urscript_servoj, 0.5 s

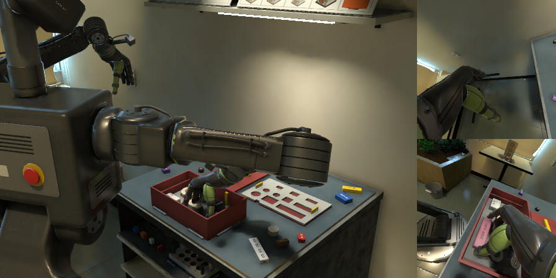R joints 86 96 -114 128 116 -46 -42, 243 -265 38, -30 19 -94, 52 85 1, 58, tips 15 -2 125, 15 97 126, 6 45 63, -10 42 56, -22 42 51. L joints 94 26 -70 91 61 -94 58, 567 87 281, 0 0 -100, -100 0 0, 96, tips 15 12 123, 21 -106 124, 4 -106 125, -13 -107 122, -28 -104 102. Torso joints 380. Base. Camera -637 -565 640, 89 26 -38, 28 -96 -2
servoj([1.4950, 1.6695, -1.9812, 2.2258, 2.0265, -0.8082, -0.7254]) # right
rq_move(101) # right
set_thumb([0.015, -0.002, 0.125]) # right
set_index([0.015, 0.097, 0.126]) # right
set_middle([0.006, 0.045, 0.063]) # right
set_ring([-0.010, 0.042, 0.056]) # right
set_little([-0.022, 0.042, 0.051]) # right
servoj([1.6416, 0.4573, -1.2159, 1.5799, 1.0610, -1.6428, 1.0116]) # left
rq_move(0) # left
set_thumb([0.015, 0.012, 0.123]) # left
set_index([0.021, -0.106, 0.124]) # left
set_middle([0.004, -0.106, 0.125]) # left
set_ring([-0.013, -0.107, 0.122]) # left
set_little([-0.028, -0.104, 0.102]) # left
set_torso([0.380])
set_base([0.000, 0.000, 0.0000])

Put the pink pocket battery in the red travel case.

servoj([1.4948, 1.6695, -1.9812, 2.2248, 2.0275, -0.8086, -0.7269]) # right
rq_move(94) # right
set_thumb([0.015, -0.006, 0.125]) # right
set_index([0.015, 0.100, 0.125]) # right
set_ring([-0.010, 0.041, 0.056]) # right
set_base([0.000, 0.000, 0.0001])
